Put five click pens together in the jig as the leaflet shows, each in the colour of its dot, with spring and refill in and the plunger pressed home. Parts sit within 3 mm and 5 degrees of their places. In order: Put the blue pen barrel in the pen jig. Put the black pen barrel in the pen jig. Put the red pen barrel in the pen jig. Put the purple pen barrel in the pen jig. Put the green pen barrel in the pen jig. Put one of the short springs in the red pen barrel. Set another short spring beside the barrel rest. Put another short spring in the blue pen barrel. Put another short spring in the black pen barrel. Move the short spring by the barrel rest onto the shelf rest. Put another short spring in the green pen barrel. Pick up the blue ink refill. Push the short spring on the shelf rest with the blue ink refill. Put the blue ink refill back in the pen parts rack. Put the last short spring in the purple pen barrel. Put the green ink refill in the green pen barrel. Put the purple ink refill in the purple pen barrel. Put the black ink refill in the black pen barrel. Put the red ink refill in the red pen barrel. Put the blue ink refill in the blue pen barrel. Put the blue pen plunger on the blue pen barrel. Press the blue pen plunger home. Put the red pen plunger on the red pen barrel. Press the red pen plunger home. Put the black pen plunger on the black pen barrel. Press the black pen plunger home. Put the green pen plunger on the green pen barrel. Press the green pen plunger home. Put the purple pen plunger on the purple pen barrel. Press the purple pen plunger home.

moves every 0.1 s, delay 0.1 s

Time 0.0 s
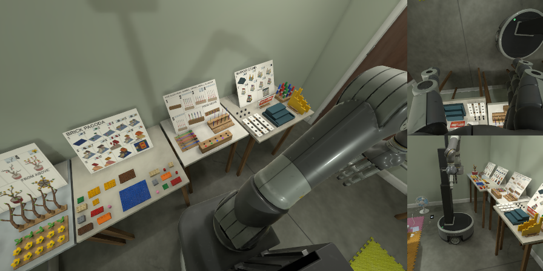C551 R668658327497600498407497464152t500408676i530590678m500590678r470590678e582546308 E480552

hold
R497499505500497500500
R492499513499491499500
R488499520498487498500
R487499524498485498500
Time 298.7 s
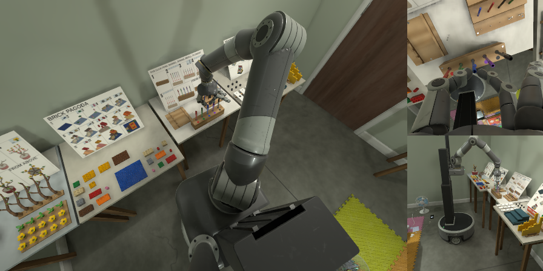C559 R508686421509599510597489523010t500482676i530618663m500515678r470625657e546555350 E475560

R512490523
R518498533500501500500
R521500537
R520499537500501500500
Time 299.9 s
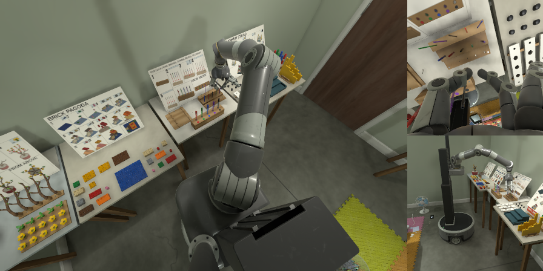C559 R529694461509599508597490520010t500482676i530619662m500515678r470625657e547583367 E475560

R504538507
R502536504
R500531501
R498524500
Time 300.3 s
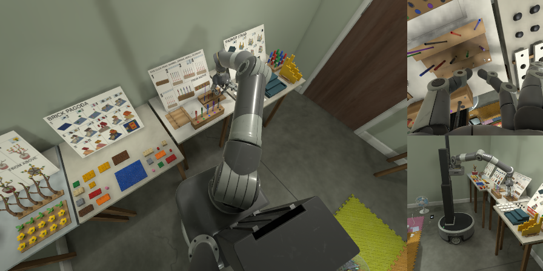C559 R531709464509599509597489520010t500482676i530619662m500515678r470625657e545595371 E475560

R498519499
R498515499
R499508499
hold
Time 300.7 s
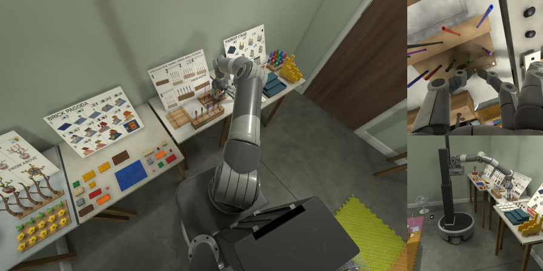C559 R531717464509599509597489520010t500482676i530619662m500515678r470625657e544601372 E475560

hold
hold
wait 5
R501502501
R502504502
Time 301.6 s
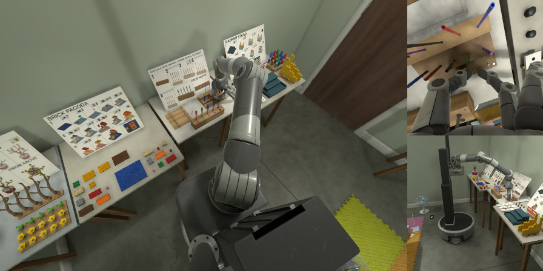C559 R530717464509599509597489520010t500482676i530619662m500515678r470625657e544601372 E475560

R501505502
R500505501
R500504500
R501503500
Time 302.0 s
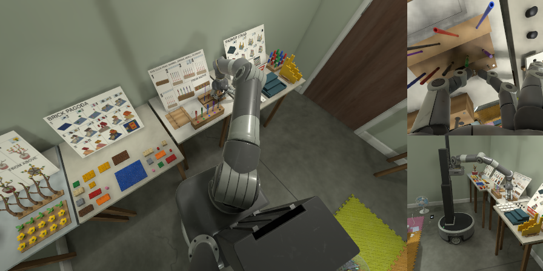C559 R531719464509599509597489520010t500482676i530619662m500515678r470625657e544603373 E475560

hold
hold
hold
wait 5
R499500499
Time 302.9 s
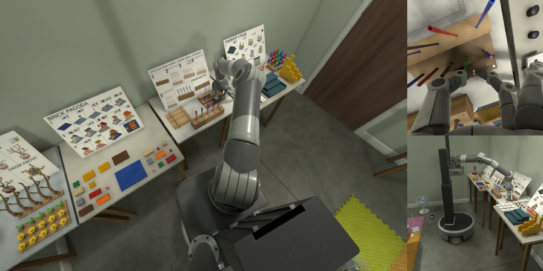C559 R531720464509599509597489520010t500482676i530619662m500515678r470625657e544604373 E475560

R498500499
hold
R499500500
hold
hold
